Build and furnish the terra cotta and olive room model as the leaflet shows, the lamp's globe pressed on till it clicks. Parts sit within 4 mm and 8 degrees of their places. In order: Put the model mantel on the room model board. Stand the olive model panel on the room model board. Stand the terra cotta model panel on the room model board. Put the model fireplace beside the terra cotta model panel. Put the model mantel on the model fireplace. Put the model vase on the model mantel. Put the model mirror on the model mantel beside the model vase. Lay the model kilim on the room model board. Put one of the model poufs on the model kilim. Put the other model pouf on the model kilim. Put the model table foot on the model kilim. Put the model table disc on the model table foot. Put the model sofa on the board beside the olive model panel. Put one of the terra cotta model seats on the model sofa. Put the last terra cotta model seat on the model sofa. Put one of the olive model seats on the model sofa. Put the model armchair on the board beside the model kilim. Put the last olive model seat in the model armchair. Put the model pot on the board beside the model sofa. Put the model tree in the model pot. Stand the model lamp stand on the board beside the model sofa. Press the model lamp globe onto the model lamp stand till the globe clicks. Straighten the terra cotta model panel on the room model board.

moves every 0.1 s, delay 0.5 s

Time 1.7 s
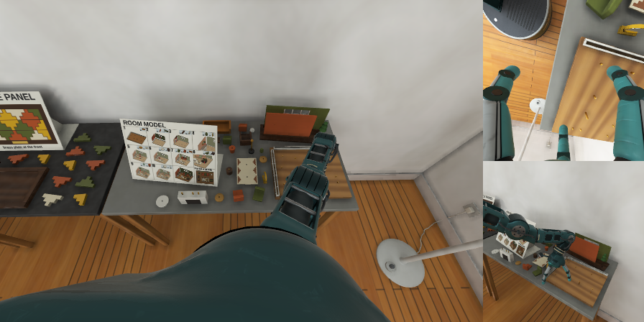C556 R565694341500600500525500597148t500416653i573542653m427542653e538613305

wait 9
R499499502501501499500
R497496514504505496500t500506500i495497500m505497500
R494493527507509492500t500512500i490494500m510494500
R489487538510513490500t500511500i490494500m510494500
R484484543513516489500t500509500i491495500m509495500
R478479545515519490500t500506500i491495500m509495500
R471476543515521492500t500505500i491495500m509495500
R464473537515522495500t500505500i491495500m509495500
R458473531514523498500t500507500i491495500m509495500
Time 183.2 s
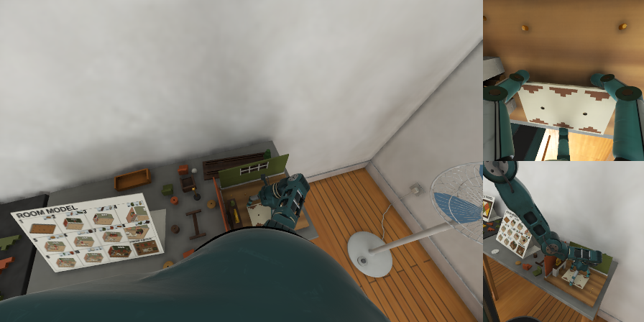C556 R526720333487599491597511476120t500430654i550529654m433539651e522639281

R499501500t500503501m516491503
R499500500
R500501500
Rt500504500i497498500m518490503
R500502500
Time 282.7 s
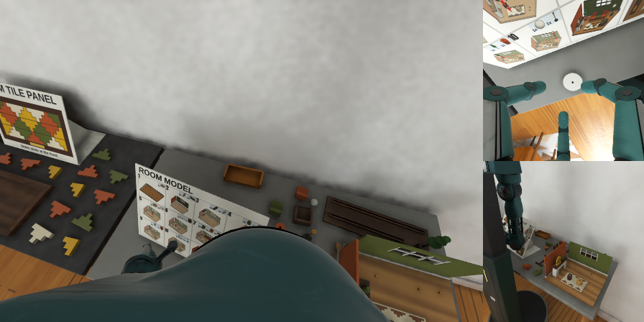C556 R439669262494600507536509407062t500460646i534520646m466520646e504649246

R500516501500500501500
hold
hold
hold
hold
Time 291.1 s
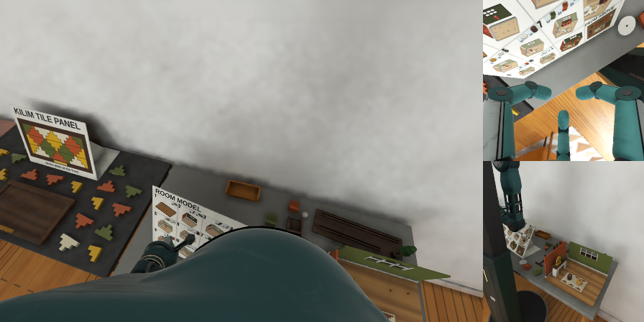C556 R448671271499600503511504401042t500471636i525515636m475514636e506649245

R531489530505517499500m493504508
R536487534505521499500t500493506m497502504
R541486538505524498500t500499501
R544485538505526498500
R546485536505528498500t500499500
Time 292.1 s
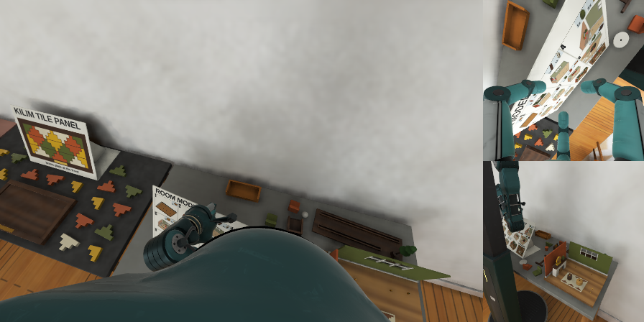C556 R478661298507599513455515412062t500460647i534520646m466520646e506649243

R560503497500525499500
R555507486499523500500t500500501
R550510476499522500500
R544514466498522501500
R539517458498523503500
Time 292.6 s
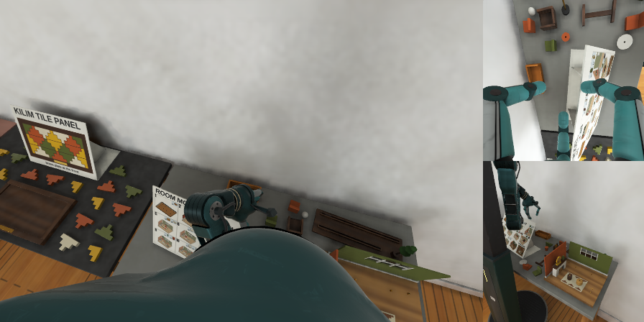C556 R508659307514598510418518446062t500460646i534520646m466520646e502649246

R535518455498525504500
R531518455499526504500
R526517459500526504500
R521515463501526504500
R518512468502524503500
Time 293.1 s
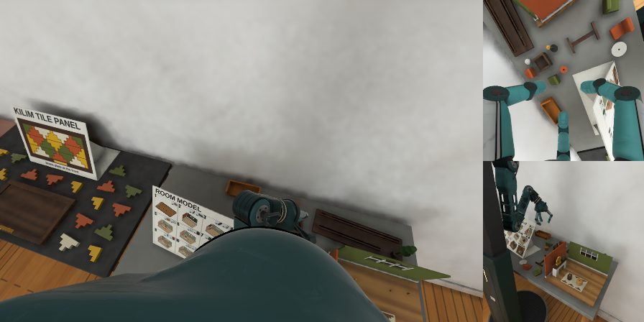C556 R534665292512599501402512485062t500460647i534520646m466520646e501649236

R515510474502520502500
R509506485501512501500
hold
hold
hold
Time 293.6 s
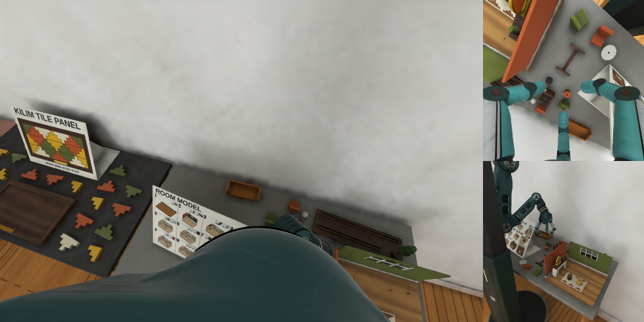C556 R547673271503600499405503532062t500460647i534520646m466520646e492647233

B498500504
B493500517
B487500536
B481499551
B478499560
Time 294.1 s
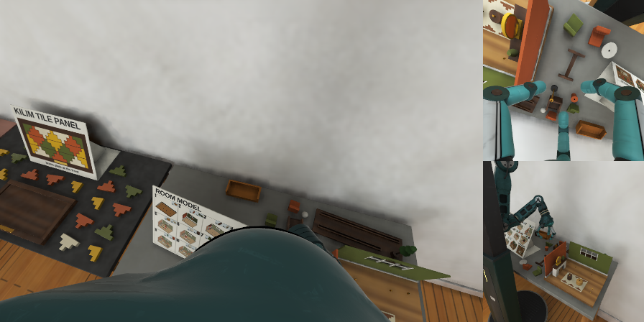C556 R550675267502600500409502542062t500460647i534520646m466520646e490647234

B477499561
B479499556
B482499546
B489500530
B495500512
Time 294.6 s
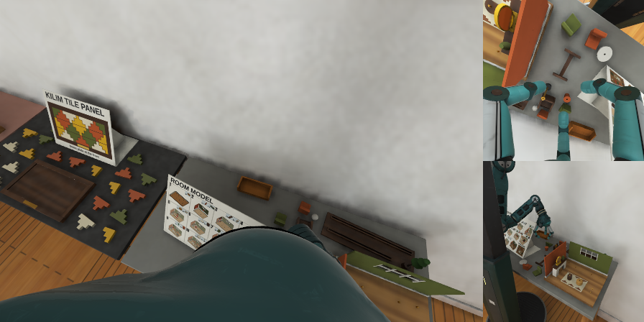C556 R550675267502600499409502542062t500460647i534520646m466520646e491647233

B496500508
B492500516
B487499529
B481499541
B476499551
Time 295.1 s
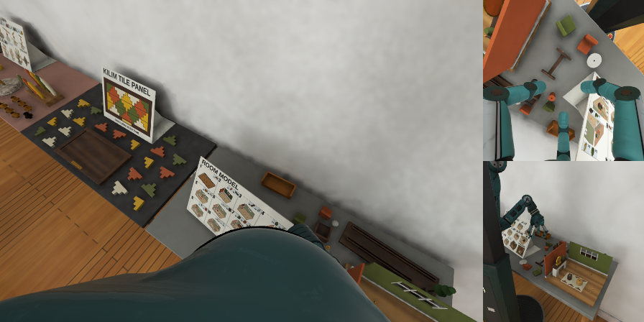C556 R550675268502600500409502542062t500460647i534520646m466520646e491647234

R499499498 B472498560
B469498568
B467498571
B465497574
B464497577
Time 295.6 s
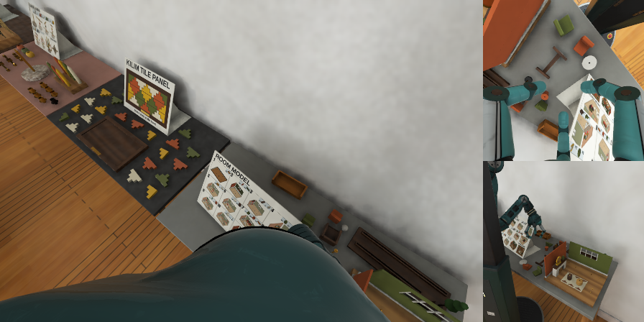C556 R550675267502600499409502542062t500460647i534520646m466520646e491647233

B465497575
B466497572
B468498567
B471498561
B475498554
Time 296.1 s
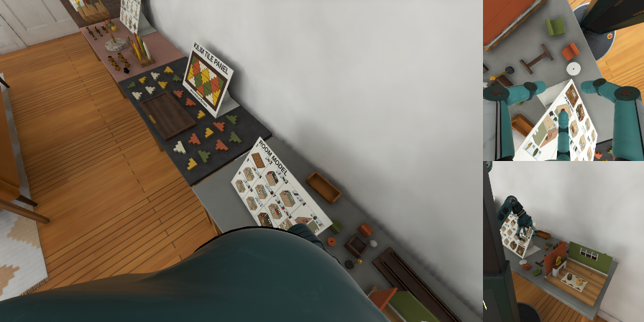C556 R550675267502600499409502542062t500460647i534520646m466520646e491647233

B479499545
B484499533
B489499523
B495499512
R501501501
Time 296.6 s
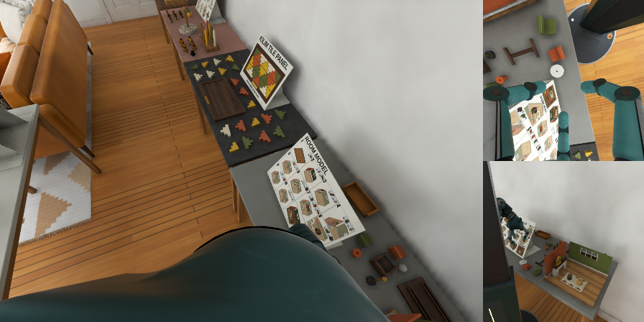C556 R550675267502600500409502542062t500460647i534520646m466520646e491647234

hold
hold
hold
hold
R500499499
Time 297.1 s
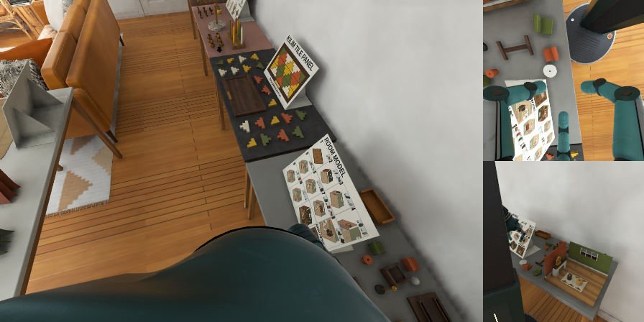C556 R550675267502600500409502542062t500460647i534520646m466520646e491647234

hold
hold
R505514504500499500500 B500500500
R511529506500497500500
R516538506500496501500
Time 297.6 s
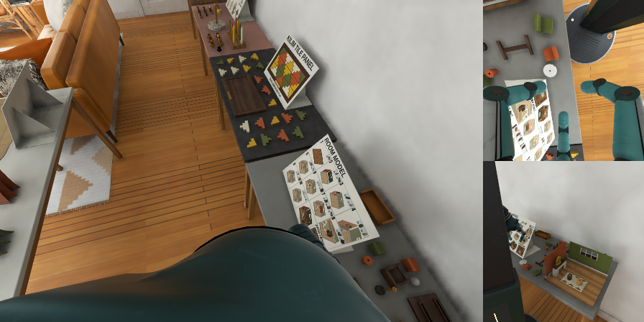C556 R550675267502600500409502542062t500460647i534520646m466520646e491647234

R519542507500494501500
R521543509501494500500
R521542511501494500500
R518539510500494500500
R514536508500496499500
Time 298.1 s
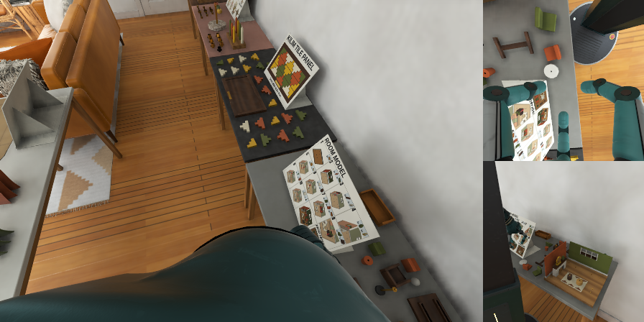C556 R554685269501600499408501538062t500460647i534520646m466520646e490647234

R507532505501497499500
R501527502
R499516500
R499505500
hold
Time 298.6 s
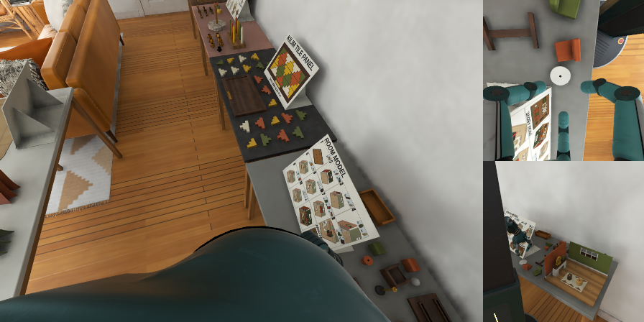C556 R564708274499600499404500529062t500460647i534520646m466520646e494648239

hold
R500506499
R500512498
R500515499
R501515500
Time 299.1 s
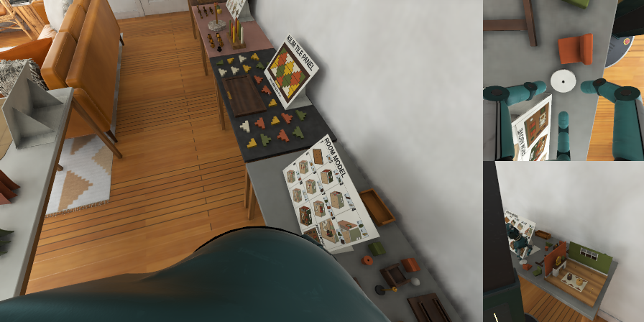C556 R564715274500600500404500527062t500460647i534520646m466520646e495649240

R501514500
R501513500
R500513500
R500512500
R500510501500499500500
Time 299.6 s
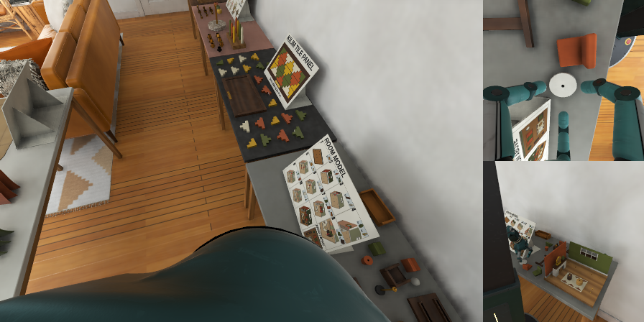C556 R564721274500600500404500527062t500460647i534520646m466520646e496649240

R500508500
R500506500
R500504500
R499504500
R499504500
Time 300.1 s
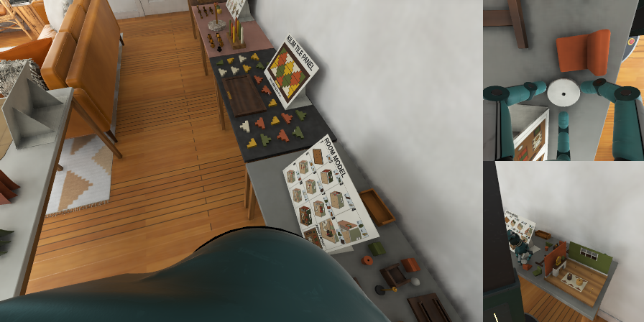C556 R564728274500600500404500527062t500460647i534520646m466520646e497649242

R499505500
R499506500
hold
hold
Rt500504495i496498493m505497493
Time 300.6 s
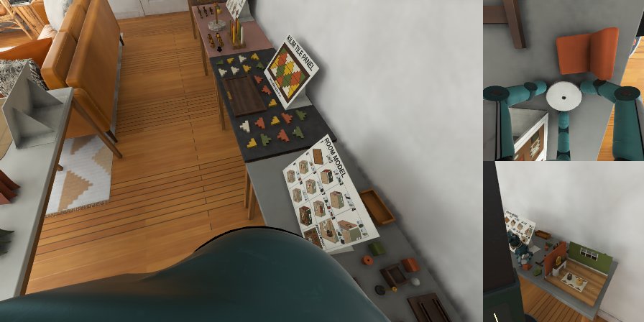C556 R565730274501600500404501526062t500461646i534520646m466520646e498649242

Rt500510490
R499505500t500509492i496498493m504498493
R500502500t500501499i499500500m500500501
Rt500497506i495498500m504498500
Rt500499505i492496499m508496499
Rt500502503i490495498m510495497
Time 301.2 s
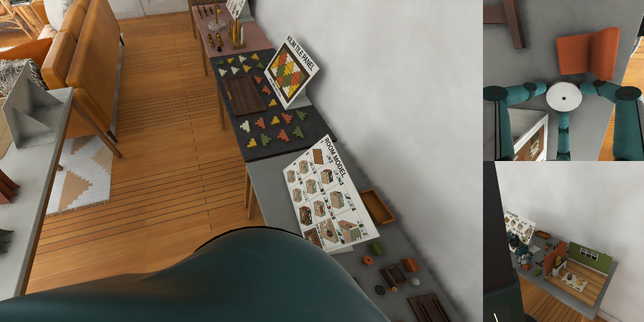C556 R564731274500600500404500526054t500465641i531518641m470518641e498649242

R499503499t500503501i493496498m508496497
R499503499t500501501i497499500m503499500
R499501500
R499498500
R499494499
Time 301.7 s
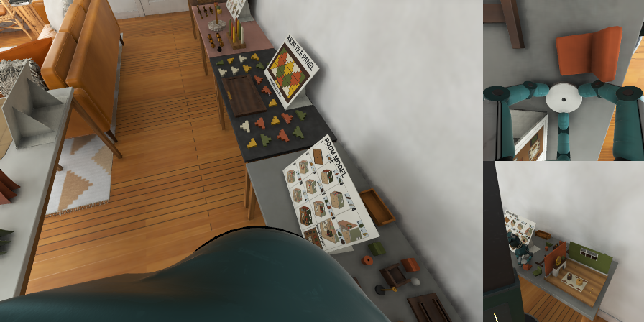C556 R565731274501600500404501526050t500465643i529516640m471517640e499649242

R500489500t500504497i496498496m504498496
R500483501501500499500i496497495m505497495
R500476500502502497500t500503497i496498496
R501469496503504495500t500505494i494496496m506496496
R500507501499499501500t500501495i502501500m498501500
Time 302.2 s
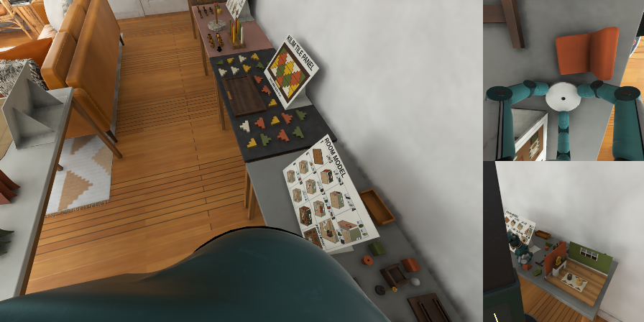C556 R564729274500600500404500526049t500465644i527516640m472516640e497649241

Rt500497499i502501501m499501501
Rt500503498i500500501m501500500
Rt500506497i495497498m505497498
Rt500507496i494497497m505497497
R499498499t500498501i504502501m496502502
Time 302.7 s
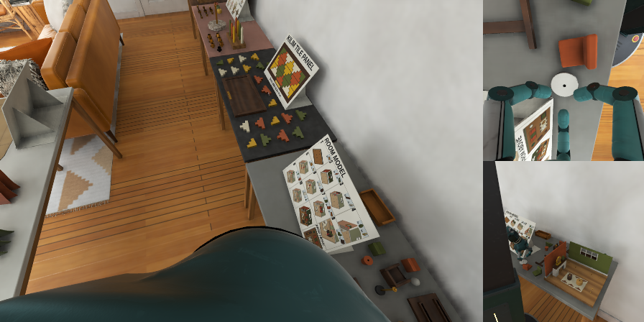C556 R565722274503600502404502528035t500472637i521512634m479512635e495648240

R499491499
R500483500
R501477500
R501478500t500499500m499501500
R500487500
